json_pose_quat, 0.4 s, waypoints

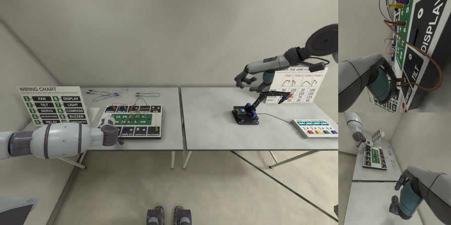R 562 -371 390, 0 0 -100, 57 82 0, 9, tips 24 37 133, 26 79 136, 9 54 93. L 547 463 78, 12 80 -58, -99 9 -8, 0, tips 23 -48 133, 28 -67 134, 9 -54 81. Base. Head 0 51. Camera 132 -1 741, 63 0 -78, 0 -100 0
{"right": {"position": [0.562, -0.371, 0.390], "rotation": [0.002, 0.301, 0.954, -0.001], "gripper": 0.009, "thumb": [0.024, 0.037, 0.133], "index": [0.026, 0.079, 0.136], "middle": [0.009, 0.054, 0.093]}, "left": {"position": [0.547, 0.463, 0.078], "rotation": [0.360, -0.615, 0.643, 0.281], "gripper": 0.000, "thumb": [0.023, -0.048, 0.133], "index": [0.028, -0.067, 0.134], "middle": [0.009, -0.054, 0.081]}, "base": [0.000, 0.000, 0.000], "head": [0.000, 0.888]}

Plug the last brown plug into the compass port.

{"right": {"position": [0.563, -0.370, 0.390], "index": [0.025, 0.079, 0.136], "middle": [0.009, 0.054, 0.092]}, "left": {"position": [0.545, 0.463, 0.064], "rotation": [0.357, -0.613, 0.645, 0.284], "thumb": [0.027, -0.064, 0.124], "index": [0.031, -0.052, 0.125], "middle": [0.009, -0.055, 0.080]}, "head": [-0.001, 0.885]}
